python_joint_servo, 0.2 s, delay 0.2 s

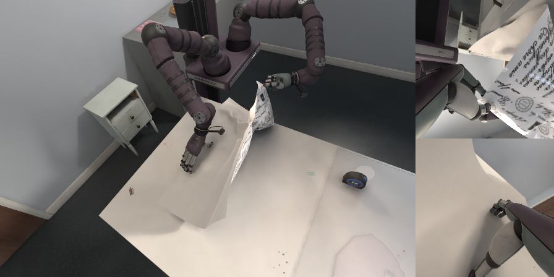R joints -71 -32 -118 111 73 -50 -72, 277 -663 893, -1 -2 -100, -4 -100 2, 114, tips 16 -48 120, 21 133 123, 4 134 123, -12 134 119, -31 134 100. L joints -1 76 45 75 25 75 111, 415 -282 1090, -36 -82 44, 79 -1 61, 0, tips 9 -35 140, 16 -44 142, 7 -38 65, -9 -36 58, -23 -35 52. Torso joints 593. Camera 664 -994 1754, -40 42 -81, 83 54 -13
right.servo_j([-1.236, -0.561, -2.053, 1.938, 1.273, -0.881, -1.254])
right.gripper.move(0.114)
right.move_thumb(0.016, -0.048, 0.120)
right.move_index(0.021, 0.133, 0.123)
right.move_middle(0.004, 0.134, 0.123)
right.move_ring(-0.012, 0.134, 0.119)
right.move_little(-0.031, 0.134, 0.100)
left.servo_j([-0.022, 1.324, 0.783, 1.307, 0.433, 1.317, 1.943])
left.gripper.move(0.000)
left.move_thumb(0.009, -0.035, 0.140)
left.move_index(0.016, -0.044, 0.142)
left.move_middle(0.007, -0.038, 0.065)
left.move_ring(-0.009, -0.036, 0.058)
left.move_little(-0.023, -0.035, 0.052)
torso.move(0.593)

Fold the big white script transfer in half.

right.servo_j([-1.238, -0.565, -2.055, 1.936, 1.270, -0.884, -1.247])
right.move_thumb(0.017, -0.047, 0.121)
right.move_middle(0.003, 0.133, 0.124)
right.move_ring(-0.013, 0.134, 0.119)
left.move_thumb(0.015, -0.044, 0.137)
left.move_index(0.017, -0.033, 0.137)
left.move_little(-0.023, -0.035, 0.053)
